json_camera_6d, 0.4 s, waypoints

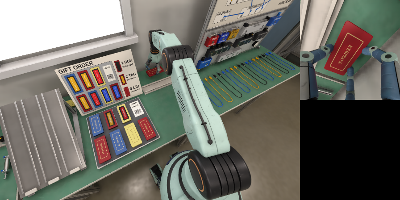R 32 -236 928, 0 55 83, -47 -74 49, 67, tips 0 -49 147, 32 20 146, -32 20 146. Base. Head -28 56. Camera 1516, 0 -56 -83
{"arm": {"position": [0.032, -0.236, 0.928], "rotation": [-0.884, 0.389, -0.260, -0.468, -0.736, 0.488], "gripper": 0.067, "thumb": [0.000, -0.049, 0.147], "index": [0.032, 0.020, 0.146], "middle": [-0.032, 0.020, 0.146]}, "base": [0.000, 0.000, 0.000], "head": [-0.490, 0.977]}

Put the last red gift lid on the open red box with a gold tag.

{"arm": {"position": [0.062, -0.119, 0.838], "rotation": [-0.676, 0.612, -0.410, -0.736, -0.563, 0.375], "gripper": 0.053, "thumb": [0.000, -0.032, 0.145], "index": [0.033, 0.011, 0.145], "middle": [-0.033, 0.010, 0.145]}, "base": [0.000, 0.000, 0.000], "head": [-0.490, 0.977]}
